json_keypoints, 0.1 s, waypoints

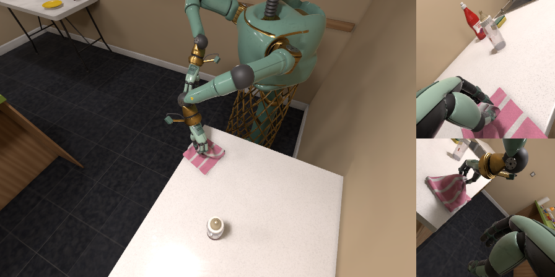R 384 30 133, 0 0 -100, 77 64 0, 36, tips 13 15 104, 18 64 105, 3 64 105. L 447 286 68, 14 5 -99, 40 -91 1, 2, tips 14 -36 102, 17 -51 105, 4 -50 104. Camera 539 676 714, -19 -54 -82, -94 33 0
{"right": {"points": [383.7, 29.6, 253.3, 362.2, 11.9, 133.2, 405.0, 47.9, 133.3], "thumb": [12.7, 15.2, 104.5], "index": [17.8, 63.6, 105.4], "middle": [3.3, 64.0, 105.2]}, "left": {"points": [430.7, 280.3, 186.3, 451.4, 276.0, 67.6, 442.4, 296.3, 67.4], "thumb": [14.1, -35.5, 101.9], "index": [17.5, -50.5, 104.6], "middle": [3.7, -50.1, 104.2]}}

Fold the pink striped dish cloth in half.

{"right": {"points": [382.9, 29.3, 253.4, 361.9, 11.6, 133.2, 404.5, 48.1, 133.5], "thumb": [12.2, 14.3, 104.7], "index": [17.7, 63.6, 105.3], "middle": [3.3, 64.1, 105.1]}, "left": {"points": [421.3, 275.4, 198.4, 441.5, 272.1, 79.8, 433.5, 290.4, 79.6], "thumb": [15.1, -46.1, 97.3], "index": [17.0, -39.5, 100.5], "middle": [4.0, -45.5, 102.2]}}
